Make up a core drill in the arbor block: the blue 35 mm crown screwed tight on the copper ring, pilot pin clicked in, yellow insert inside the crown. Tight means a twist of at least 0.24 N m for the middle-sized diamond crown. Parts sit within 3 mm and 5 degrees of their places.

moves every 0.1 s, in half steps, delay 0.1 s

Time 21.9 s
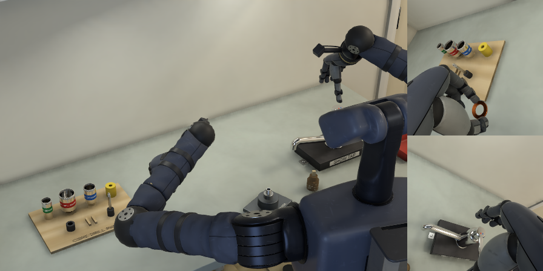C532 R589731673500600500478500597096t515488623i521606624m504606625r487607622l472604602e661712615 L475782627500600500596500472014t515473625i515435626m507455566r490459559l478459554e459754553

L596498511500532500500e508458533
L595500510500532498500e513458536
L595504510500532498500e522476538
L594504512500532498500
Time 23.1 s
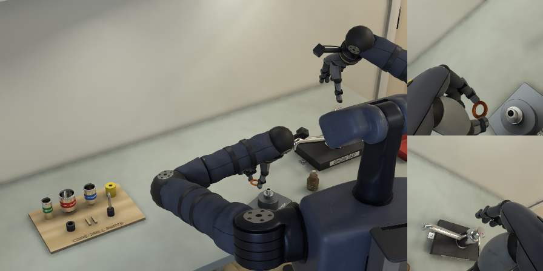C532 R589731673500600500478500597096t515488623i521606624m504606625r487607622l472604602e661713615 L538783635500600500557500418014t515473625i515435626m507455566r490459559l478459554e482746580

L532514503500510500500
L515516501
L506508499501502498500
hold
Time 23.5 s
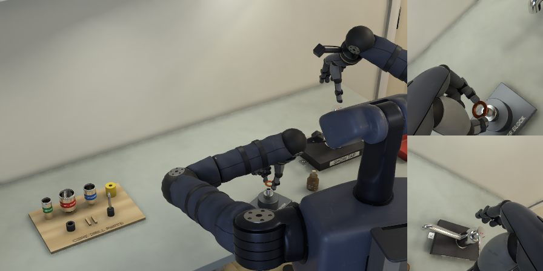C532 R589731673500600500478500597096t515488623i521606624m504606625r487607622l472604602e661713615 L545785636500600500551500414014t515473625i515435626m507455566r490459559l478459554e484748581

L498498500
hold
L498508500
L494520501
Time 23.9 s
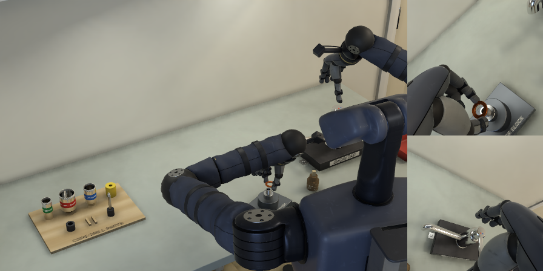C532 R589731673500600500478500597096t515488623i521606624m504606625r487607622l472604602e661713615 L545786636501600500551500414014t515473625i515435626m507455566r490459559l478459554e484748581

L494524501
L496520501
L500512500
hold
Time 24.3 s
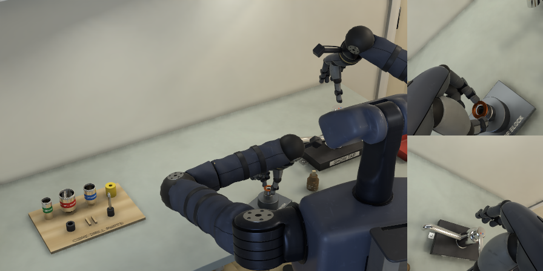C532 R589731673500600500478500597096t515488623i521606624m504606625r487607622l472604602e661713615 L544790636501600500551500414014t515473625i515435626m507455566r490459559l478459554e484750580

hold
hold
L498504500
L498510500
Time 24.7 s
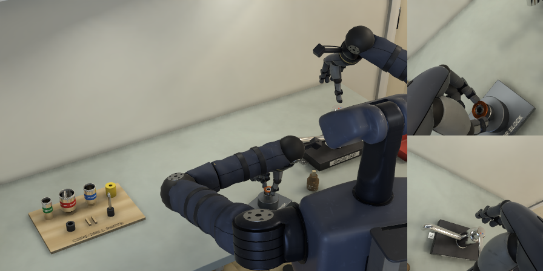C532 R589731673500600500478500597096t515488623i521606624m504606625r487607622l472604602e661713615 L544791637501600500551500414014t515474625i515435626m507455566r490459559l478459554e484750580

L498514500
L500512500
Lt502494499i501505499
Lt502495499m500501501
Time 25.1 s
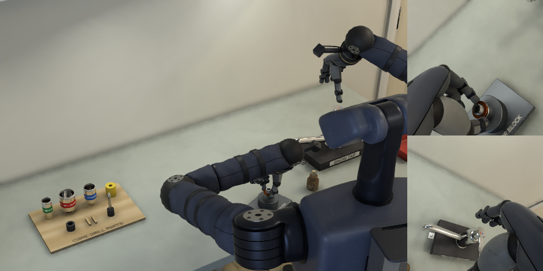C532 R589731673500600500478500597096t515488623i521606624m504606625r487607622l472604602e661713615 L544793637501600500551500414014t515474625i515435626m507455566r490459559l478459554e484752580

Lt501495499r500500501
Ll500500501
Lt500496499i500504499
Lt500499500i500501500l501500500
L500496498t500501500i500499500r500500499l500500499
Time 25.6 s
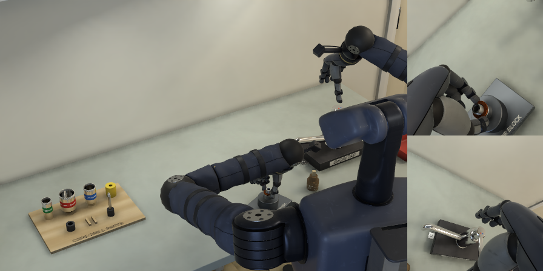C532 R589731673500600500478500597096t515488623i521606624m504606625r487607622l472604602e661713615 L544793637501600500551500414013t516474625i515435626m507456567r490459560l478459555e484752580

L500480498t500502500i500498500
L494464499t500503500i500497500
L473466500t500504500i500496500e482478494
L447476501t500504500i500493500m500500502r500500502l500500502e460476479
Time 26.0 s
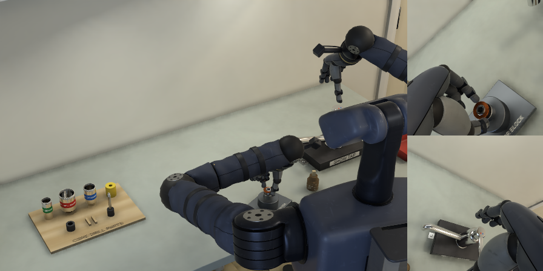C532 R589731673500600500478500597096t515488623i521606624m504606625r487607622l472604602e661712615 L543788637501600500551500414018t515477625i515432626m507456567r490459559l478459554e482749579

L418488504m500500505r500502503l500500503
L399492506i500497500m500500505r500502503
L390492506m500500504r500501503
L390492504l500500502
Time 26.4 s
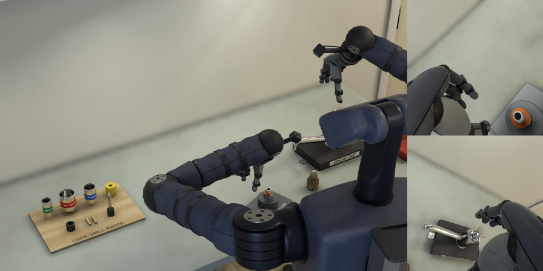C532 R589731673500600500478500597096t515488623i521606624m504606625r487607622l472604602e661713615 L527785637500600500551500414024t515480625i515426626m507457572r491460562l478459556e472746572

L389496503500498502500m500500502r500499503l501502503e443484438
L389498503e450480440
L387496503l500501501
L387494503
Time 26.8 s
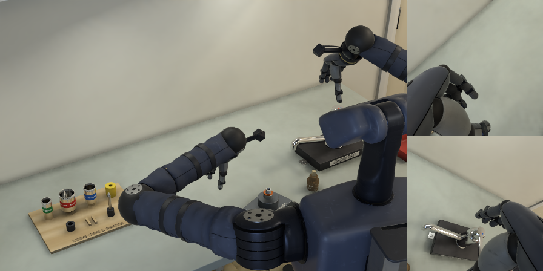C532 R589731673500600500478500597096t515488623i521606624m504606625r487607622l472604602e661713615 L500784638500600500552500414024t515480625i515426626m507457574r491460566l479461559e457743556

L389492501500498500500
L387490501l501500500
L389494501
L389494501
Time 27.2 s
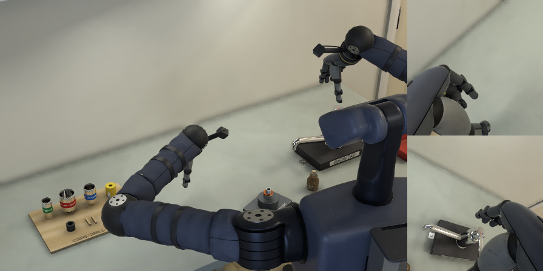C532 R589731673500600500478500597096t515488623i521606624m504606625r487607622l472604602e661713615 L475783639500600500552500415024t515480625i515426626m507457574r491460566l479461559e451741544

L387496501500498500500e486488468
L386496503e489488474
L386494503e492486483
L387496503
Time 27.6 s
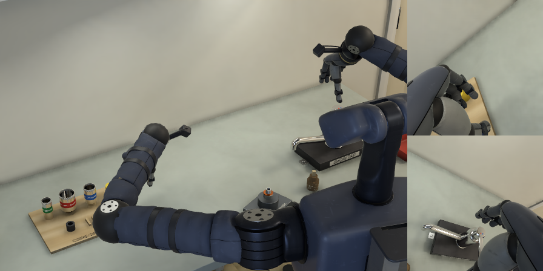C532 R589731673500600500478500597096t515488623i521606624m504606625r487607622l472604602e661713615 L451782640500600500553499415024t515480625i515426626m507457574r491460566l479461559e449738539

L391494502
L398494503
L410494502
L426494502500498502500
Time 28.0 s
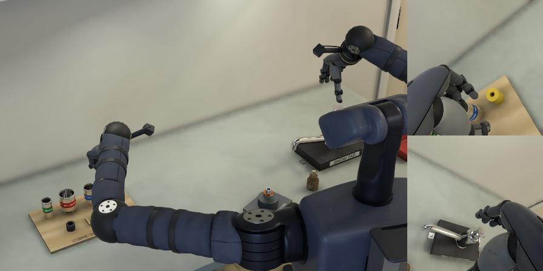C532 R589731673500600500478500598096t515488623i521606624m504606625r487607622l472604602e661713615 L427781640501600500553499415024t515480625i515426626m507457574r491460566l479461559e449738540

L447494501
L465494500
L484496500
hold
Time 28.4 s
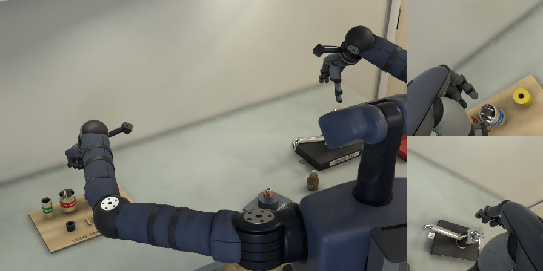C532 R589731673500600500478500597096t515488623i521606624m504606625r487607622l472604602e661713615 L417780640500600500554500416024t515480625i515426626m507457574r491460566l479461559e450737542

hold
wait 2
Lt500503500i500496500m499500504
Lt499513501i502485501m499498520
Lt500523500i504476500m498478541
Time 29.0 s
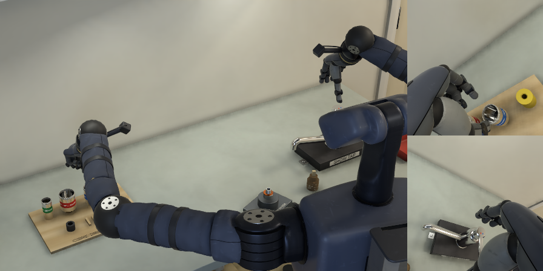C532 R589731673500600500478500597096t515488623i521606624m504606625r487607622l472604602e661713615 L417780640500600500554500416025t515480625i515425626m506457575r491460566l479461559e450737542

Lt500524499i506478499m500445543
Lt500520497i506487498m501447526
Li504492498m502466508
Lm501484500
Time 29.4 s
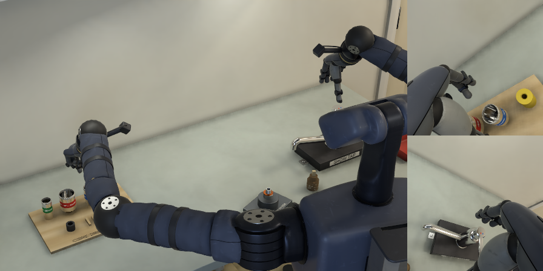C532 R589731673500600500478500597096t515488623i521606624m504606625r487607622l472604602e661713615 L417780640500600500554500416094t515510624i522398625m506405625r491460566l479461559e450737542

Li501497499
hold
L500504500t500490502i500507501m500505500
L500520500t500483502i500515501m500512500
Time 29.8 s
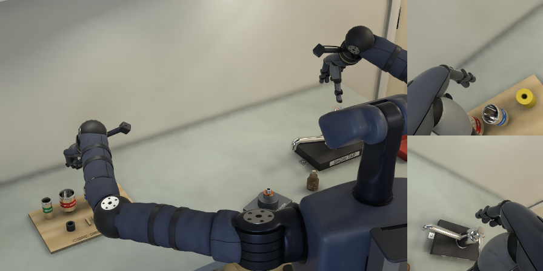C532 R589731673500600500478500597096t515488623i521606624m504606625r487607622l472604602e661713615 L417780640500600500554500416096t515512623i524395624m506394625r491460566l479461559e450738542

L500540500t500485501i500514501m500512500
L498554500t500489500i500512500m500512500
L498554500t500490500i500511500m500512500
L500542500t500494500i500504500m500511500
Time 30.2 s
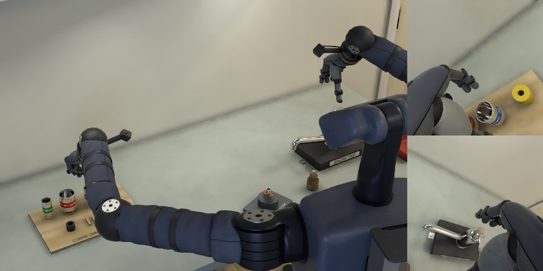C532 R589731673500600500478500597096t515488623i521606624m504606625r487607622l472604602e661713615 L417787640500600500554500416071t515495625i523411626m506408625r491460566l479461559e450740542

L502528500t500495500i500504500m500505500
L502514500t500500499i500501500m500500499
Lt500496500i500504500m500501500r499500498l500500499
Lt500499500i500502500m500502500r499500500l500500501
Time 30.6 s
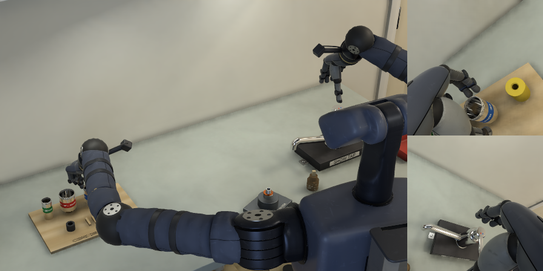C532 R589731673500600500478500597096t515488623i521606624m504606625r487607622l472604602e661713615 L417794640500600500554500416056t515488624i523418626m506417625r491460566l479461559e450743542

Lt500496500i500502500m500503500l500499500
Lt500496500i500504500m500504500r500500501l500500501
L500500498500496500500t500489500i500512500m500512500
L500500498500494500500t500489500i500512500m500511500
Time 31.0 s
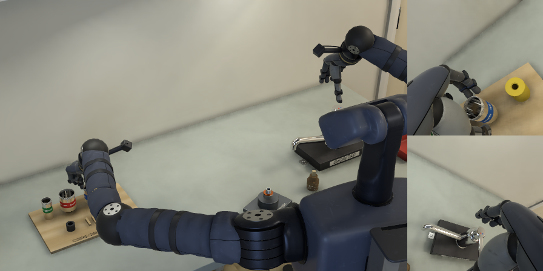C532 R589731673500600500478500597096t515488623i521606624m504606625r487607622l472604602e661713615 L417794640500600500554500416047t515483624i523423626m506422625r490460566l479461560e450743542

Lt500489500i500513500m500512500
Lt500494500i500506500m500505500
Lt500499499i500503499m500500499
L502496500t501490497i499505498m500503498r500500499l500500498
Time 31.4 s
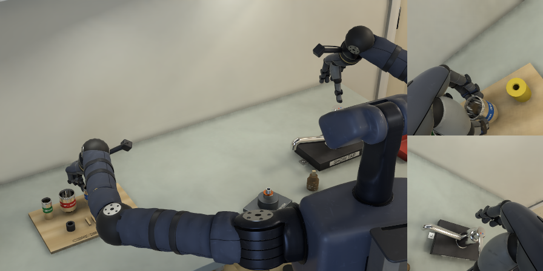C532 R589731673500600500478500597096t515488623i521606624m504606625r487607622l472604602e661713615 L416794640500600500556500417030t515477625i524432626m506432626r490460566l479461560e450743542

L502480500t502482495i499509497m500507497r500500497l501500497e498488499
L510462498t503477493i498511496m500509497e494480493
L536452497t502479494i498512497r500500497l501499497
L565452498t502479494m500509497r500500497
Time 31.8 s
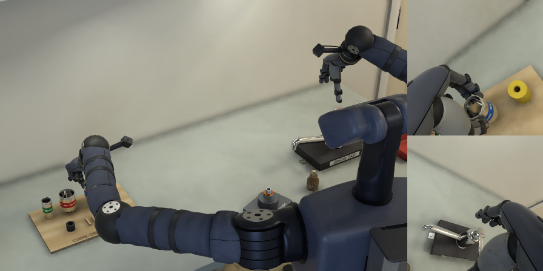C532 R589731673500600500478500597096t515488623i521606624m504606625r487607622l472604602e661713615 L418789640500600500556500417028t515475624i524432625m506433625r490460563l479461557e449740541

L592464498i499513497l501500498
L606482496r500500497l500500498
L611490497500498498500
L611488497m499509497r500499497l500500498e502496508
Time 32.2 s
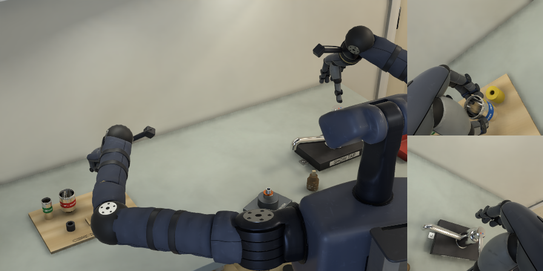C532 R589731673500600500478500597096t515488623i521606624m504606625r487607622l472604602e661713615 L439783639499600500556501417028t515475624i525433626m507433625r490460560l479460554e448739538

L612488495e503492514
L612490495r500499498l500499498
L612492493
L610492494
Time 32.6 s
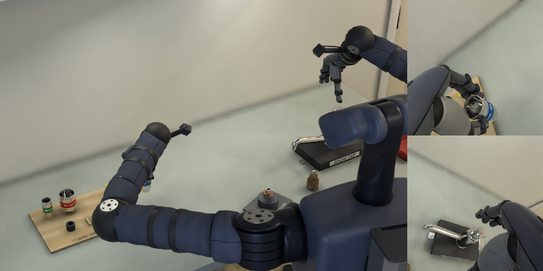C532 R589731673500600500478500598096t515488623i521606624m504606625r487607622l472604602e661713615 L463780638500600500557500418027t515475624i525433626m506433625r490459557l478460552e450739542

L613492497t503479494r500499499l500499499
L613492499
L611490499500498500500
L611490499r499499499e536502561
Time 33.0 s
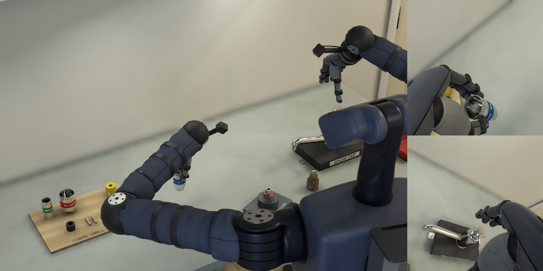C532 R589731673500600500478500597096t515488623i521606624m504606625r487607622l472604602e661713615 L487779637500600500557500418027t515475624i525433626m506433625r490458556l478459551e455741553

L612488501e543496568
L612486501e550496570
L613488499e556502569
L614490497e564504569
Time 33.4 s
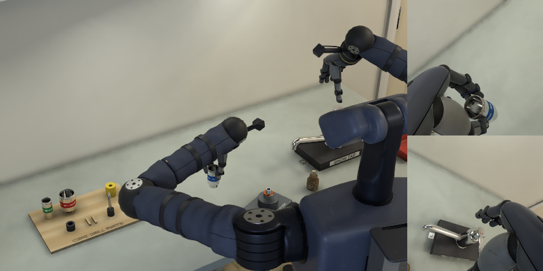C532 R589731673500600500478500597096t515488623i521606624m504606625r487607622l472604602e661712615 L511776638500600501558501418027t515475624i525433626m506433625r490457556l478458551e466741567

L613490497e570500567
L604490497e569484561
L588490497e558460550
L569492497e544450537
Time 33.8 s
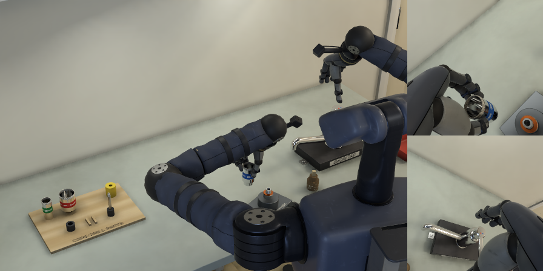C532 R589731673500600500478500598096t515488623i521606624m504606625r487607622l472604602e661713615 L535774637500600501558501418027t515475624i525433626m506433625r490457555l478458551e479737580

L549494498e533456525
L531498499e525464517
L514498499
hold
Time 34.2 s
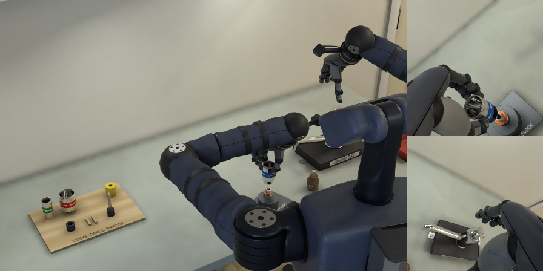C532 R589731673500600500478500598096t515488623i521606624m504606625r487607622l472604602e661713615 L544774637500600500558501418027t515475624i525433626m506433625r490457555l478458551e485730584

hold
L498500500500498500500
hold
hold
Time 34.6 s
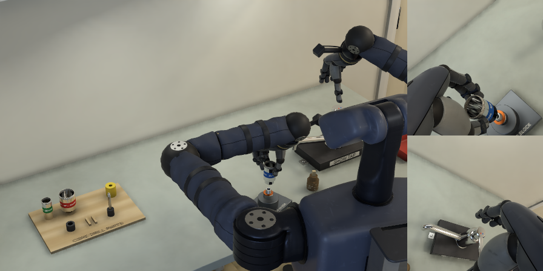C532 R589731673500600500478500597096t515488623i521606624m504606625r487607622l472604602e661713615 L544773637500600500558500419027t515475624i525433626m506433625r490457555l478458551e485730584

L500512498
L497524497502500500500
L498526499t502479494i497513496
L500520500502500500500
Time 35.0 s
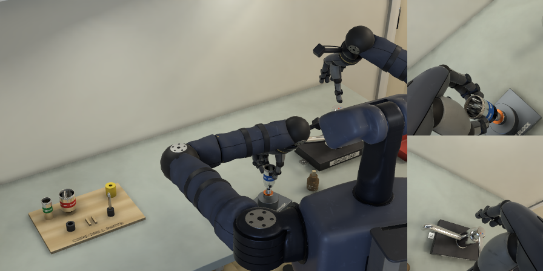C532 R589731673500600500478500597096t515488623i521606624m504606625r487607622l472604602e661713615 L544777636500600501558501419027t515475624i524433626m506433625r490457555l478458551e484732584

L500516500
L500514500
hold
hold
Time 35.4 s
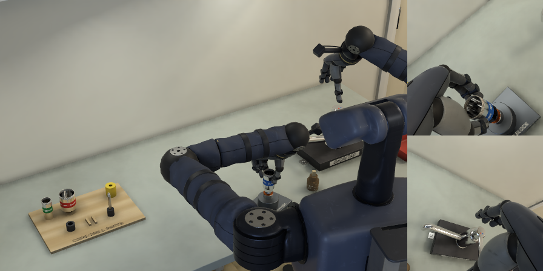C532 R589731673500600500478500597096t515488623i521606624m504606625r487607622l472604602e661713615 L544780637500600502558501419027t515475624i524433626m506433625r490457555l478458551e484734584

L500502500500546500500t502480495m501507498
L500502500500590500500t501482495i498512497e426492450
L496504499500606500500t501483496i499511497m500506499
L498504500500606498500e435496444
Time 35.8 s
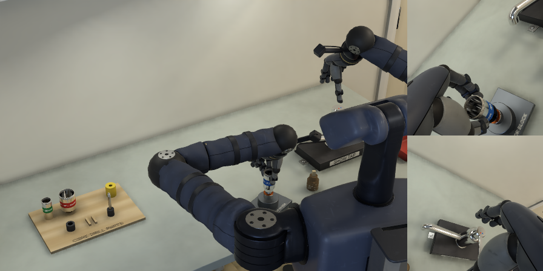C532 R589731673500600500478500598096t515488623i521606624m504606625r487607622l472604602e661713615 L544780636500600501510501401028t515475624i524433626m506433625r490457555l478458551e473733576

L500504502500600498500t501484496m500505498e452490454
L500504502500592498500i498510497
L500504500501586498500t501485496e478496477
L500502500501582498500m500504499
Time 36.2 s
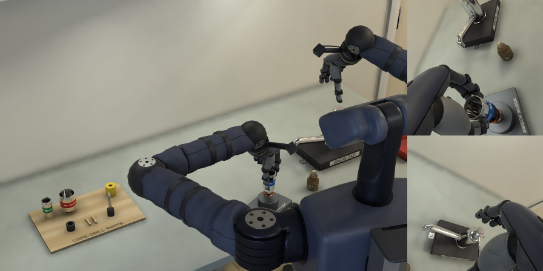C532 R589731673500600500478500597096t515488623i521606624m504606625r487607622l472604602e661713615 L544780637501600500444501417028t515476624i524433625m506433624r490457555l478458551e465731568

L500502500500582500500
L500504500500584498500t500485497
L502502501500586498500e527518526
L502502501500588500500
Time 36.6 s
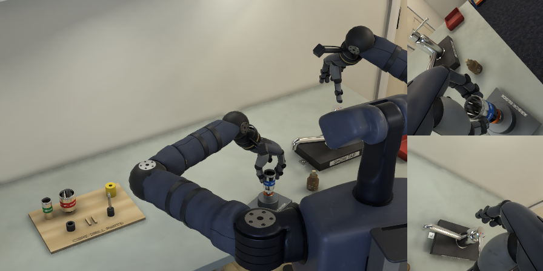C532 R589731673500600500478500598096t515488623i521606624m504606625r487607622l472604602e661713615 L544780637501600499406501465028t515476624i523433625m506433625r490457555l478458551e468734571

L502502500500598500500
L502504500498606500500
L502502500498608500500e591500562
L502502500498608500500
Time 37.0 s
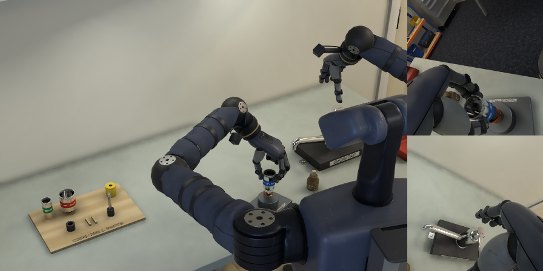C532 R589731673500600500478500597096t515488623i521606624m504606625r487607622l472604602e661713615 L544780637501600499408501539028t515476624i523433625m506433625r490457555l478458551e484737583

L501502498500608500500
L501502498500608500500e604476544
L501504498499610502500e604454538
Re500502500 L501502498499602504500e591440525
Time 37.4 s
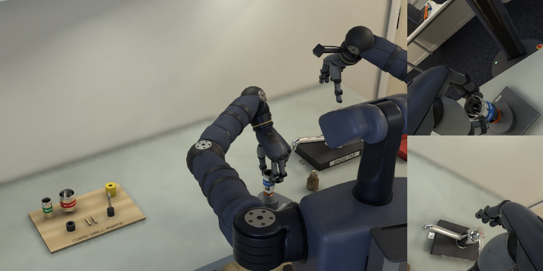C532 R589731673500600500478500597096t515488623i521606624m504606625r487607622l472604602e661712615 L544781637501600499455502589028t515476624i523433625m506433625r490457555l478458551e500734591

L502502500500582502500e570442516
L502502500500558502500e545458505
L500502500500528502500
hold
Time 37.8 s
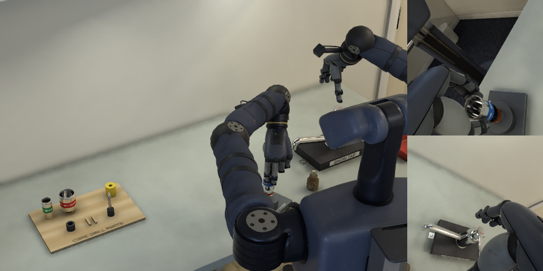C532 R589731673500600500478500597096t515488623i521606624m504606625r487607622l472604602e661713615 L544780636499600499507501600028t516476625i523433625m506433625r490457555l478458551e515722594

hold
hold
L502504500498504500500t500491498i499505499m500503499
Lt500498500i500501500m500501500
L500502500500496502500t500501500i500499500m500499500
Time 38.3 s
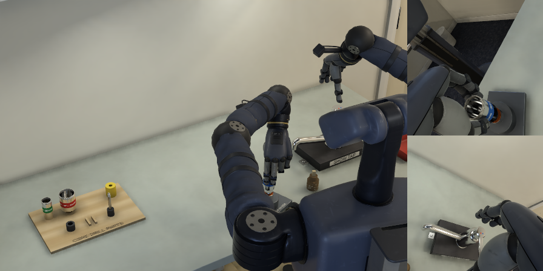C532 R589731673500600500478500597096t515488623i521606624m504606625r487607622l472604602e661713615 L545781636499600498509502600029t516476625i523433625m506433625r490457555l478458551e516723594

L500502500500482502500t500502500i500498500m500497500
L500502500500450502500t500503500i500497500m500496500e474498494
L500502500500418500500t500506500i500493500m500494500r500501502l500501501
L496498499500404500500t499506500i500492500m500493500
